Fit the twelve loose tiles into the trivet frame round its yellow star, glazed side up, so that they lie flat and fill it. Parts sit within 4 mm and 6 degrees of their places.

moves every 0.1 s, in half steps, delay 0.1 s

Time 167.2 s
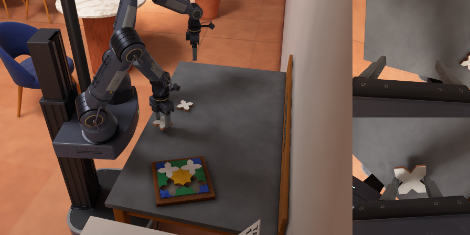C537 R478749563500600500570500429055e455630517 L518722674501600500495500400110e451626656

R521490438
R525490425500496500500
R530488417
R531490412500496500500
R529492415
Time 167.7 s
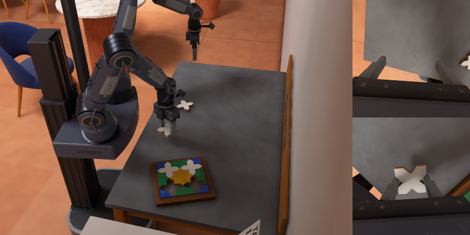C537 R485746547500600500572500431055e450629507 L518722674501600500495500400110e451626656

R529492415498496498500
R529494413
R529496411500496500500
R529496413
R531496410500496500500
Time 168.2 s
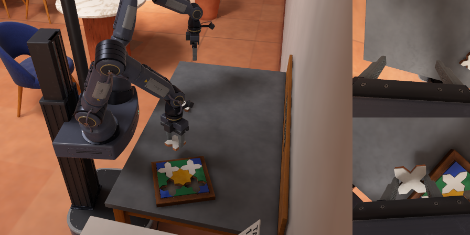C537 R493745524500600500575500433055e444630498 L518722674501600500495500400110e451626656

R529498413
R529500415498496498500
R529500415
R531500412500496500500
R529502413500496500500
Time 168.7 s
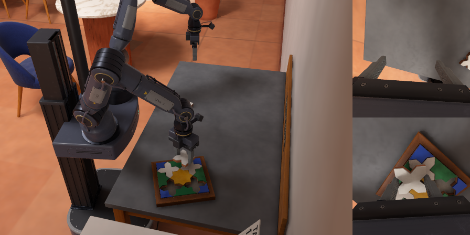C537 R502745498500600500577500436055e444635489 L518722674501600500495500400110e451626656

R526504421
R522504434498498500500
R518504447500496500500
R514504459
R510504472500498498500
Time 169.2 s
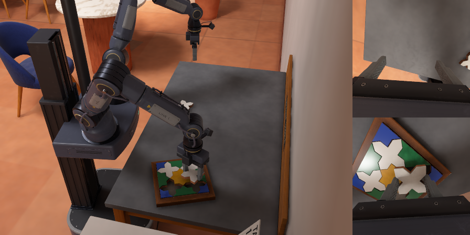C537 R508746481500600500579500438055e446639484 L518722674501600500495501400110e451626656

R505506483
R501510492
R500514498
R498512500
R498508500
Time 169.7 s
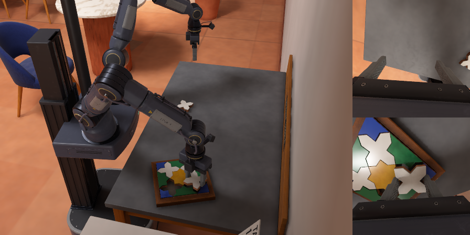C537 R510749477500600500579500439055e448642482 L518722674501600500495501400110e451626656

hold
hold
hold
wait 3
R498498502
hold
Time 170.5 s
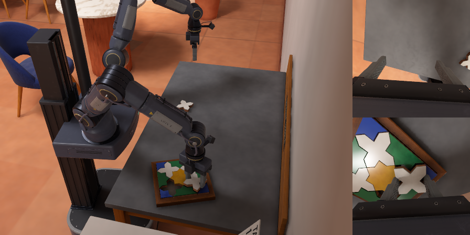C537 R510750477500600500579500439055e449642482 L518722674501600501495501400110e451626656

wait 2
R498500500
R498502500
R498504502
R498504502
hold
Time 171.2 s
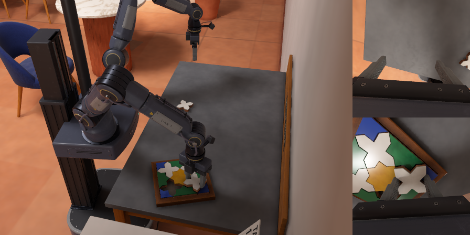C537 R510751477500600500579500439055e449643482 L518722674501600501495501400110e451626656

R498500500
R498500500
hold
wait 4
R498500500
R498502500
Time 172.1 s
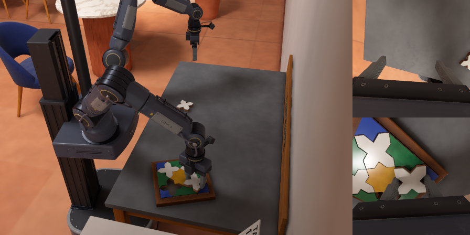C537 R510751477500600500579500439055e449643482 L518722674501600500495501400110e451626656

R498504500
R498504500
hold
hold
hold
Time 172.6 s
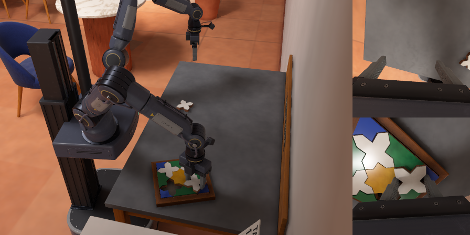C537 R510752477500600500579500439055e450643482 L518722674501600501495501400110e451626656

R500498500500500500515
R500498500500500500511
hold
hold
hold
hold
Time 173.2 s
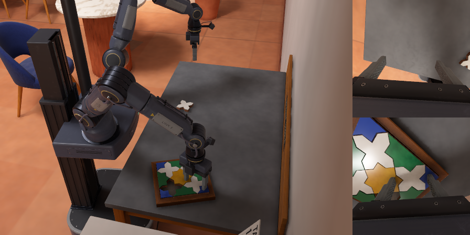C537 R510752477500600500579500439066e450644482 L518722674501600500495501400110e451626656

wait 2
R498494500
R498488502
R498478502
R498474502500500500510
R499476504
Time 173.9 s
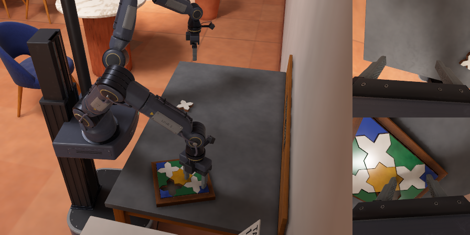C537 R510750477500600500579500439066e449642482 L518722674501600501495501400110e451626656

R498482510
R497486523498498500500e494494503
R497488535e497494507
R496488551500498500500
R496490563500496500500
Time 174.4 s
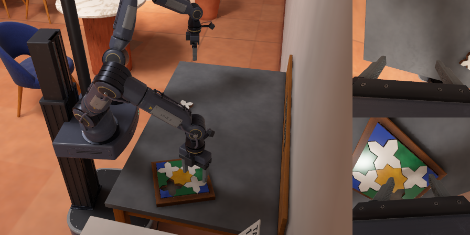C537 R510745483500600499580499440076e447639485 L518722674501600501495501400110e451626656

R493492574500496500500
R495492586500496500500
R494492594500496500500
R493492602502496500500
R491494602502496500500
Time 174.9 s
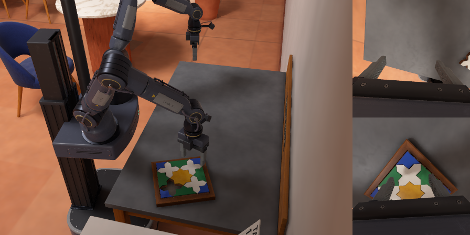C537 R509744506500600499582499443076e449636492 L518722674501600501495501400110e451626656

R493496600
R493498600500496500500
R493498602500496500500
R492498604500496500500
R493500602500496500500
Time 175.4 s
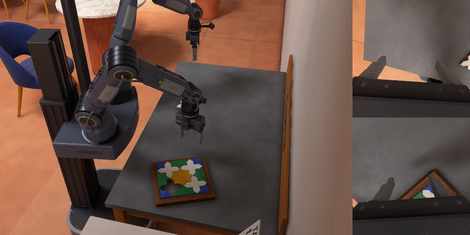C537 R507743530500600499584499445076e454635500 L518722674501600501495501400110e451626656

R493500602502496500500
R493500602502496500500
R494502604
R494504604500496500500
R493504602500496500500
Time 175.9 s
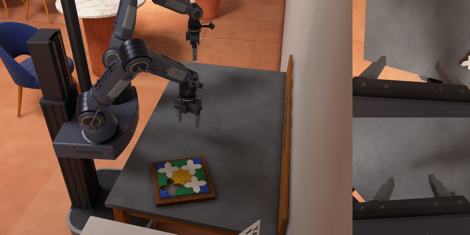C537 R506743558500600499585499448076e463636514 L518722674501600501495501400110e451626656

R493504602502496500500
R493504602502496500500
R493504600500496500500
R494504596500496500500e526526563
R495506588502496500500
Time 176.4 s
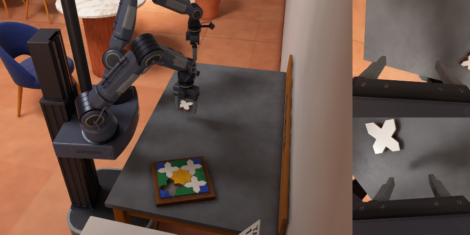C537 R505745585500600499587500451076e470641532 L518722674501600500495501400110e451626656

R494506578502496500500
R494506566
R496506553500496500500
R498506539
R496506527
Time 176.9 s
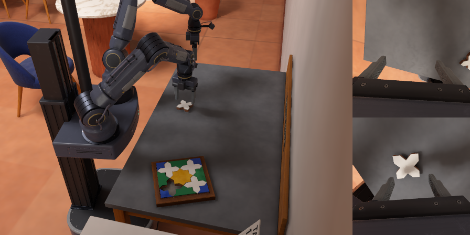C537 R504747605499600499589500454076e474647546 L518722674501600500495500400110e451626656

R496506517502500498500
R497512507
R498514500
R500512498
R500508498
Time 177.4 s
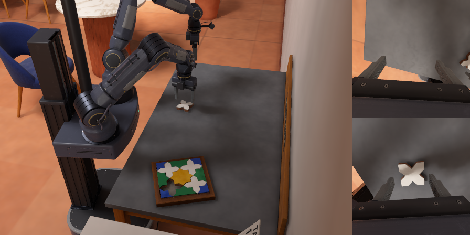C537 R503750609500600499589500454076e475649550 L518722674501600500495500400110e451626656

hold
hold
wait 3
R497500496
hold
R497498496
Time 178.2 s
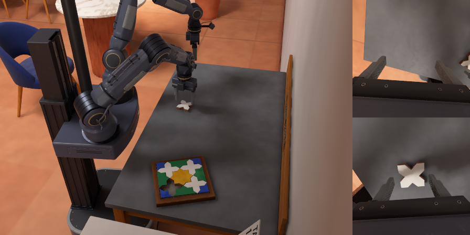C537 R503751609500600499589500455076e475650550 L518722674501600500495500400110e451626656

hold
hold
R498508498
R498516498
R499522496
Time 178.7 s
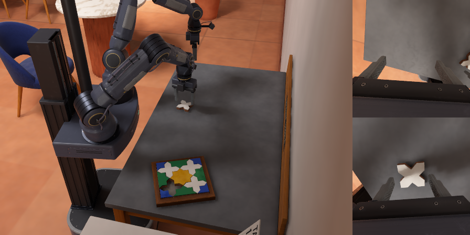C537 R503753609500600499589500455076e476650550 L518722674501600500495500400110e451626656

R499522496
R497520496
R498516498
R498510500
hold
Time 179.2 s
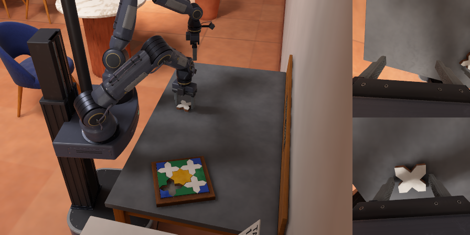C537 R504758609500600499589500455076e477652551 L518722674501600500495500400110e451626656

hold
R498498498500498500468
hold
hold
hold
hold
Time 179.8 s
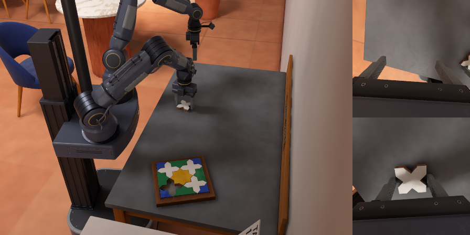C537 R503758609500600499589500455062e477653552 L518722674501600500495500400110e451626656

hold
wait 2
R500492498
R500482500
R500466500
R498460498
